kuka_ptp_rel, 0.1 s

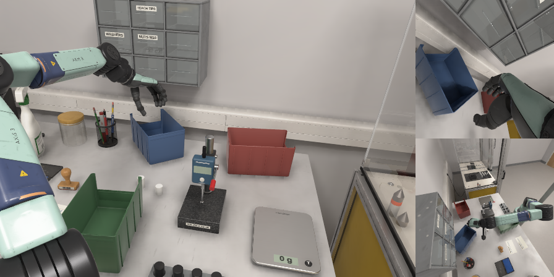R joints -51 54 -67 69 16 47 26, 705 89 234, 3 -30 -95, 90 -40 15, 56, tips 15 11 125, 21 82 125, 4 82 125, -12 83 122, -27 84 109. Camera -241 -267 632, 88 14 -46, 18 -98 4

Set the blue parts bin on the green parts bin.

PTP_REL {A1 1.62, A2 4.30, A3 -0.77, A4 -6.36, A5 -0.56, A6 4.31, A7 4.55}
GRIP(55.9)
